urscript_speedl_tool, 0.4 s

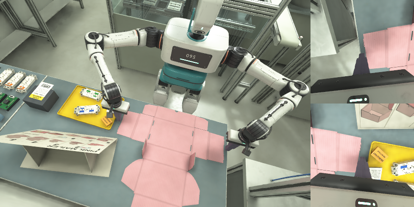R -142 829 417, 0 100 0, -97 0 25, 0. L 458 829 262, 0 100 0, -97 0 25, 0. Base. Camera 1701, 7 84 54, 100 -8 0

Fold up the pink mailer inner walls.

speedl(in_tool([0.001, -0.016, 0.016, 0.00, 0.00, 0.00]), a=5) # right
rq_move(255) # right
speedl(in_tool([-0.001, 0.017, 0.017, 0.00, 0.00, 0.00]), a=5) # left
rq_move(255) # left
set_base([0.000, 0.000, 0.000])
